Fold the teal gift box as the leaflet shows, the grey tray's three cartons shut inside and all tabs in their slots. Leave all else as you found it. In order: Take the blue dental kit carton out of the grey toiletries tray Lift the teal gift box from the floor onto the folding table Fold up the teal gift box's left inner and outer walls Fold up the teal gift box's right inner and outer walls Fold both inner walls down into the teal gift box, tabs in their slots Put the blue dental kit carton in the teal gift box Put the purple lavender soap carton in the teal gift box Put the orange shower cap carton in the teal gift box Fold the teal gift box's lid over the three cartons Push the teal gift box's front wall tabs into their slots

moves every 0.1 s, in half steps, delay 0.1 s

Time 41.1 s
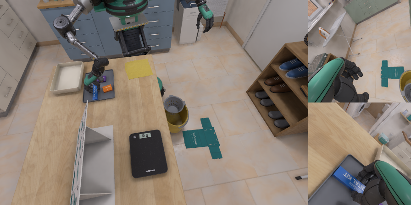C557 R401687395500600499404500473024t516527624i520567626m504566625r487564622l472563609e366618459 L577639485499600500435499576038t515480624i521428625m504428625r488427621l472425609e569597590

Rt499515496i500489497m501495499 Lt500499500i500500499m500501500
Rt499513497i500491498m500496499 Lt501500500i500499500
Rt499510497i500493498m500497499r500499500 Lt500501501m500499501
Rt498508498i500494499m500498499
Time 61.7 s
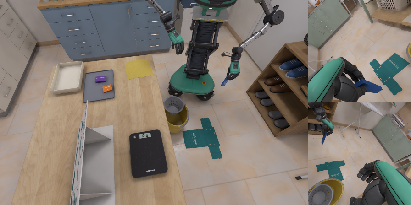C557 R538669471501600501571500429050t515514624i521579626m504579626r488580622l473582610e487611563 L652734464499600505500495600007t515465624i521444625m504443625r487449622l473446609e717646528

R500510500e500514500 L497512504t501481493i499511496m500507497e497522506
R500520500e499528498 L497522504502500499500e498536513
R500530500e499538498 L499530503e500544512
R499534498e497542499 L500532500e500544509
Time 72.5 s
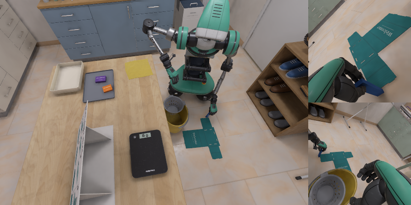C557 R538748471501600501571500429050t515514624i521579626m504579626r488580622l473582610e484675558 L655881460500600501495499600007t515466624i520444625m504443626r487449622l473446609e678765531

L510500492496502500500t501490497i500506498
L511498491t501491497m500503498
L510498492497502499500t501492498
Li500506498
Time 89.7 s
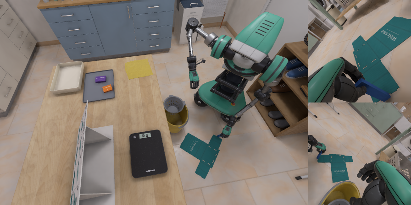C557 R582748457501600500526500404050t515514624i521579626m504579626r488580622l473582610e577675560 L674881394499600490558508581008t515466624i521443626m504443625r487450622l473447609e732765441

L499500498500510500500t501491498i499505498
Lt501492498
Lm500503499
hold
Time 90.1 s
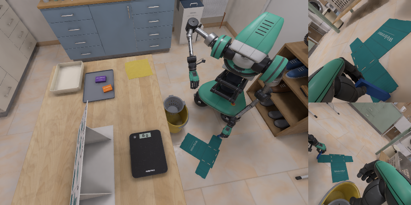C557 R582748457501600500526500404050t515514624i521579626m504579626r488580622l473582610e577675560 L674881394499600490561508579008t515467625i521443626m504443626r487450622l473447609e732765439

hold
Lt500493498
Li500505499
B502505496
B505516488
L500500500t501494498i500504498 B510530478
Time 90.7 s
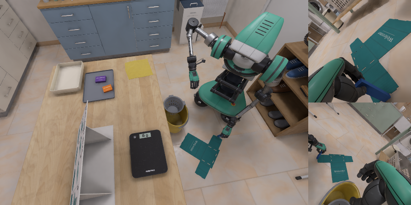C557 R582748457501600500525500403050t515514624i521579626m504579626r488580622l473582610e580675559 L674881392499600490562508578009t515467625i521443626m504443626r487450622l473447609e733765436

B514541469
Lt500495499i500503499 B517549462
Lt500491498i500505499 B519555457
Lt501487496i499507497m500504498 B521558455
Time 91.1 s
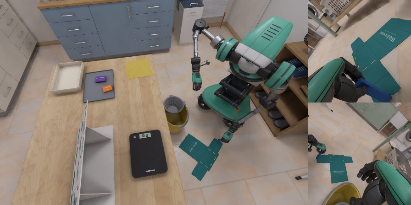C557 R589748451501600500514500401050t515514624i521579626m504579626r488580622l473582610e597675553 L672881377498600490570508571009t515467624i521443626m504443626r487450622l473447609e736765415

Lt501488496i499507497 B521558456
Lt501490497i500506498 B519554459
B516547464
Lt501488497i500508498m501505498 B512537472
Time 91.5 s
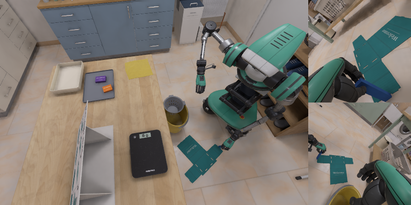C557 R595748443501600500502500400050t515514624i521579626m504579626r488580622l473582610e615675544 L669881360497600491578508562008t515466624i521443626m504443626r487450622l473447609e737765390

Lt501489497 B508525481
Li499507497 B504511491
Lt501491497i499506497m500504498
Lt501492498i499505498
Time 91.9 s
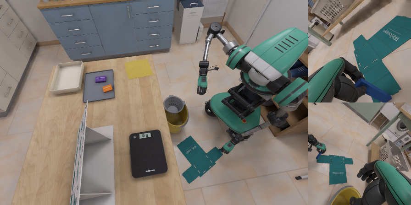C557 R596748441501600500499500400050t515514624i521579626m504579626r488580622l473582610e620675541 L667881355496600491580508559008t515466624i521443626m504443626r487450622l473447609e736765383

hold
Lt501489497i500506498m500504498
hold
Lt501490497
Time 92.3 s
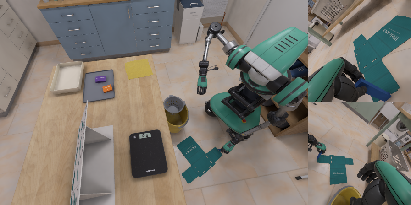C557 R596748441501600500499500400050t515514624i521579626m504579626r488580622l473582610e620675541 L667881355496600491580508559008t515466624i521443626m504443626r487450622l473447609e736765383

hold
hold
L505492504
L508482507
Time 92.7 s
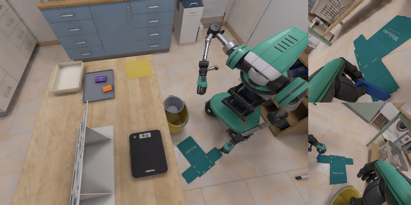C557 R596748441501600500499500400050t515514624i521579626m504579626r488580622l473582610e620675541 L667880355496600491580508559008t515466624i521443626m504443625r487450622l473447609e737765383

L511470508
L510460506
L510456506t501489497
L506458506
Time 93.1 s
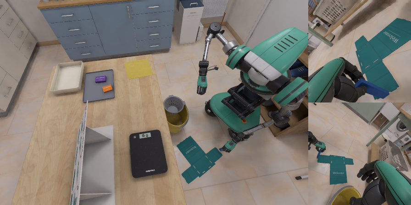C557 R596748441501600500499500400050t515514624i521579626m504579626r488580622l473582610e620675541 L670873357496600491580508559008t515466624i521443625m504443625r487450622l473447609e746763384

L502474504
hold
hold
L500500500
B500501500
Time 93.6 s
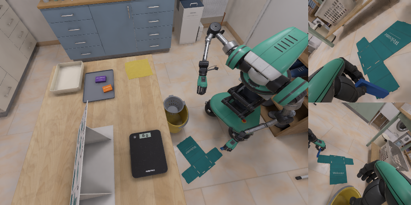C557 R596748441501600500499500400050t515514624i521579626m504579626r488580622l473582610e620675541 L670870357496600491580508559008t515466624i521443625m504443625r487450622l473447609e749761384

B502505498
B504514494
Lt501490497 B507524490
B510534486
